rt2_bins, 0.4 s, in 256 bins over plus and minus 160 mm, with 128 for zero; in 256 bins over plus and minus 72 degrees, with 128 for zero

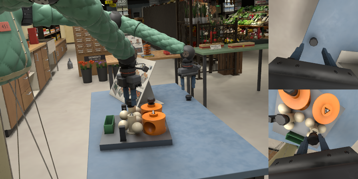R 691 -63 991, 0 0 -100, 74 -67 0, 34. L 970 440 903, 0 0 -100, -89 -46 0, 62. Base. Camera 870 -1137 1354, -14 95 -27, 99 12 -8

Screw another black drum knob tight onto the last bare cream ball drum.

0 129 126 123 128 128 129 255 128 128 128 128 128 128 111 128 128 128
